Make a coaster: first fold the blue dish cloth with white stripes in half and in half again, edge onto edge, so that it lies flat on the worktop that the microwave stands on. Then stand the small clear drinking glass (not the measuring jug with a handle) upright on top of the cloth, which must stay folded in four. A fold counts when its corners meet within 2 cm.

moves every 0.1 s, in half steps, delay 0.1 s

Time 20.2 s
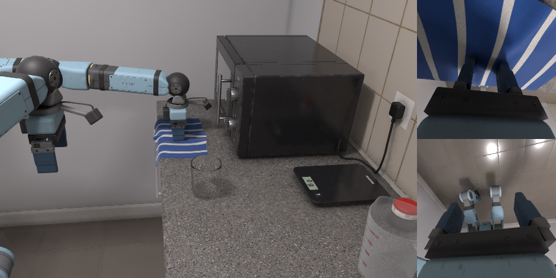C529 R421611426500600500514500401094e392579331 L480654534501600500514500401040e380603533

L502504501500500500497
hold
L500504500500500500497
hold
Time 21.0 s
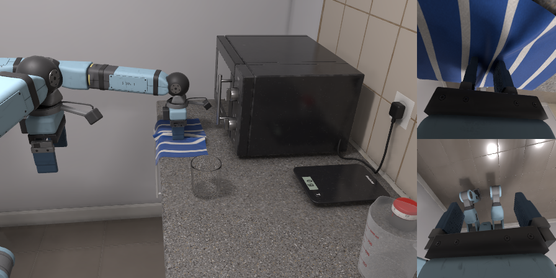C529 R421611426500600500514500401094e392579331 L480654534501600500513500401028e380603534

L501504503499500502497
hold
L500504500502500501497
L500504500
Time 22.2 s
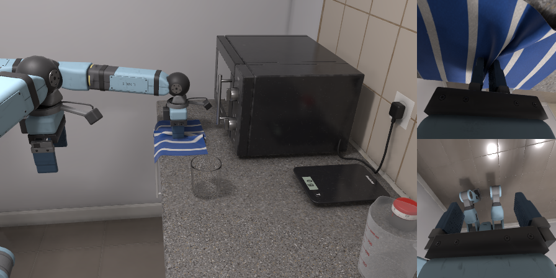C529 R421611426500600500514500401094e392579331 L480654534500600500514500401011e380603532

L500504500500500500497
hold
L500504500500500500497
hold
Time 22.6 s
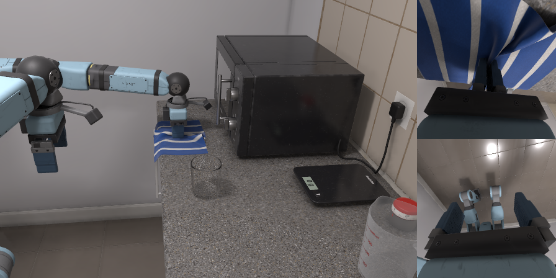C529 R421611426500600500514500401094e392579331 L480654534500600500514500401002e380603533

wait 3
L500504500500500500540
L500504500500500500540
L500504500500500500540
L500504500500500500540
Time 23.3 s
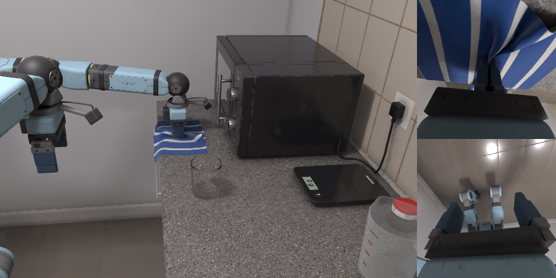C529 R421611426500600500514500401094e392579331 L480654534501600500513500401006e380603533

L502504501500500500520
hold
L500504500
hold
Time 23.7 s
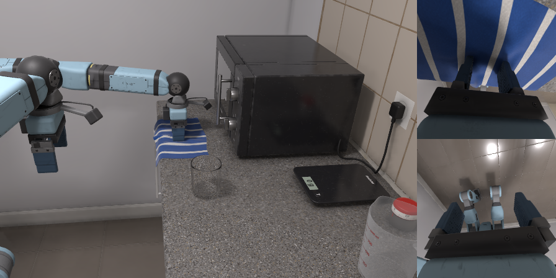C529 R421611426500600500514500401094e392579331 L480654534501600500513500401047e380603533

hold
hold
L500504504
L499504515501498498500
L499504531501498494500
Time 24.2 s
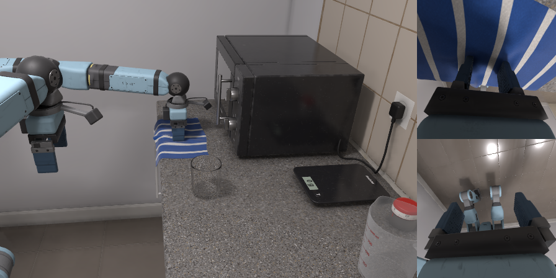C529 R421611426500600500514500401094e392579331 L480654534501600500513500401047e380603533

L500502552502500492500
L501502566502500492500
L503502576502500492500
L503502583501500489500
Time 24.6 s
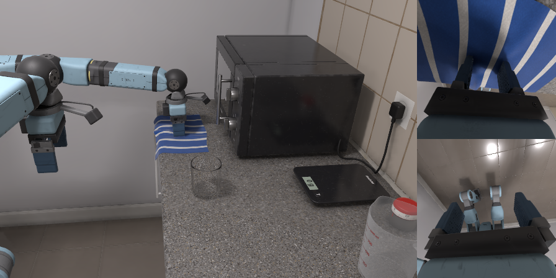C529 R421611426500600500514500401094e392579331 L480654544506600501514500401048e378602542

L500502589502500488500
L500502589503500486500
L502502585503500486500
L503502576503498486500
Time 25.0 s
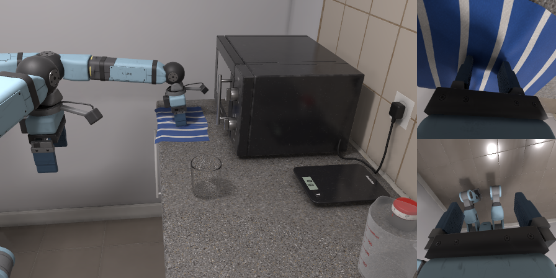C529 R421611426500600500514500401094e392579331 L481653563515599502514500401047e375603551

L501502566503498486500
L500502559502500488500
L501504546501500489500
L502504530501500494500
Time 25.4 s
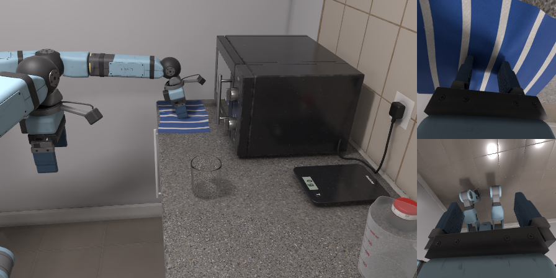C529 R421611426500600500514500401094e392579331 L481653577525597504514500401047e372603557

L500504516
L501504507501500498500
hold
hold
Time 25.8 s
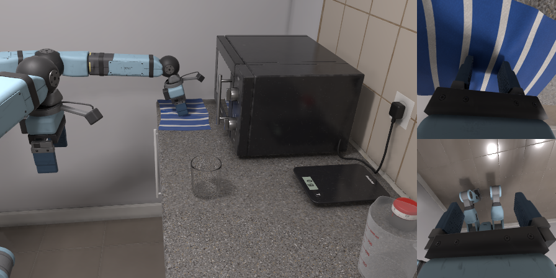C529 R421611426500600500514500401094e392579331 L482653581528596504514500401047e371603559

hold
hold
Le504512497
hold
Le500516500
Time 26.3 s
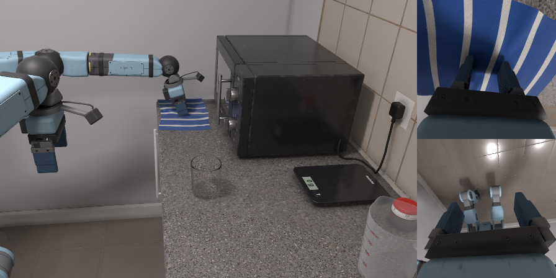C529 R421611426500600500514500401094e392579331 L482653582528596504514500401047e371604559

hold
Le499522497
hold
Le503516495
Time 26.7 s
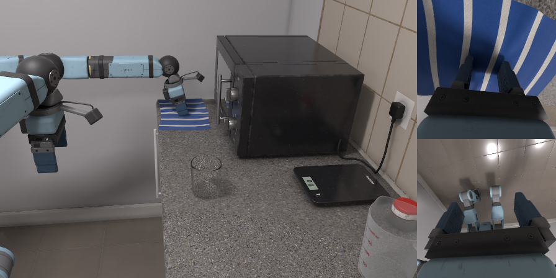C529 R421611426500600500514500401094e392579331 L482652581528596504514500401047e371608559

Le505520491
hold
Le505516491
hold
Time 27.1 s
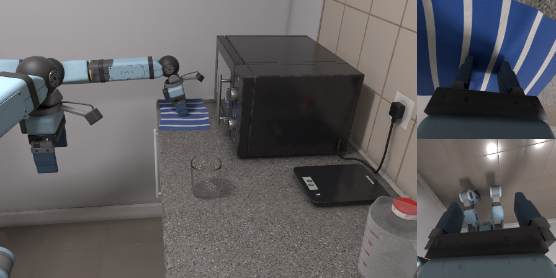C529 R421611426500600500514500401094e392579331 L482653582528596504514500401047e371610558

hold
hold
L499504506
L498504512
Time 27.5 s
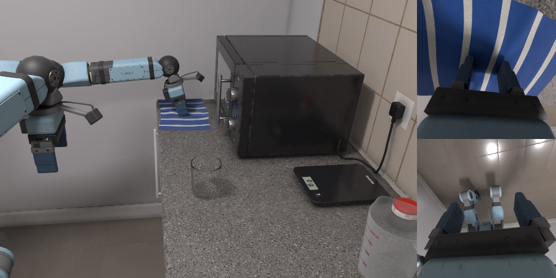C529 R421611426500600500514500401094e392579331 L482652582528596504514500401047e372612557

hold
L499502506
L497486505496496495500
L494468508488490489500
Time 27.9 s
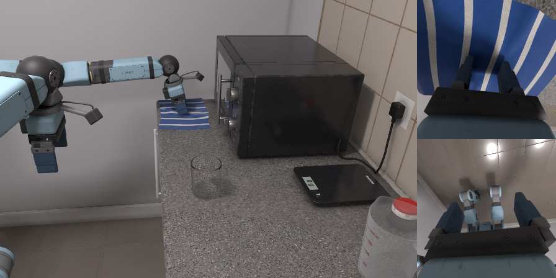C529 R421611426500600500514500401094e392579331 L481652583528596504515500401047e371612557

L479458514481484481500
L465458520476478473500
L456470524468472467500e413576587
L452480527462470461500
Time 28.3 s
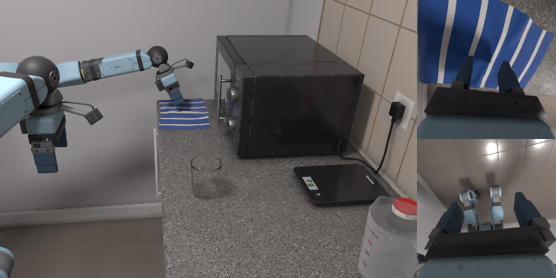C529 R421611426500600500514500401094e392579331 L476643587544590494527480406047e361620572

L448484529463468460500
L445484532461466459500
L445486532461468459500
L448492534461468459500
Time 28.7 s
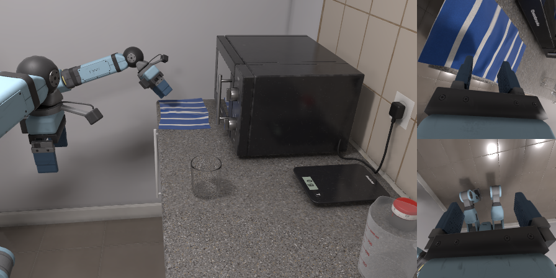C529 R421611426500600500514500401094e392579331 L464640594571569485538445426047e339637588

L453502534460468461500
L456510536460468461500
L460520537461468459500e428570491
L465528536463468460500
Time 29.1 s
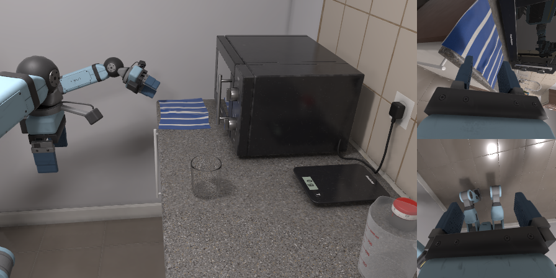C529 R421611426500600500514500401094e392579331 L453640602591540489531416456047e319651594

L471532534463466460500
L475532534463466460500
L480536533469472465500
L489538530474478472500
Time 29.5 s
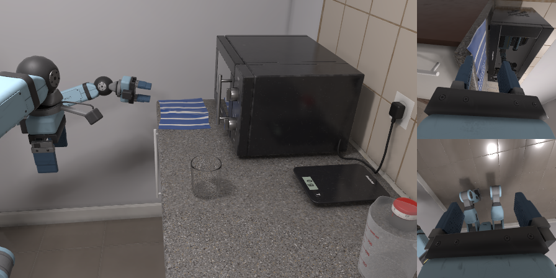C529 R421611426500600500514500401094e392579331 L447647609599511505511401488047e308667587

L506536523483486482500
L518530514491492491500
L512516507
L504506502500498500500
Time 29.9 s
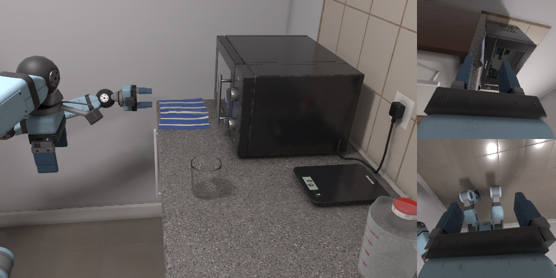C529 R421611426500600500514500401094e392579331 L448653614599500514500400500047e308674580

hold
hold
L503502499500500500488
L504500500
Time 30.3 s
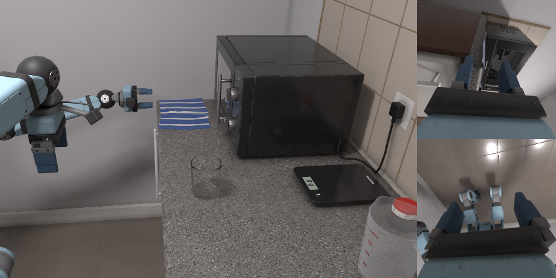C529 R421611426500600500514500401094e392579331 L449654614599500514500400500047e309674579

L508500502
L510500503
L512500502
L512500502
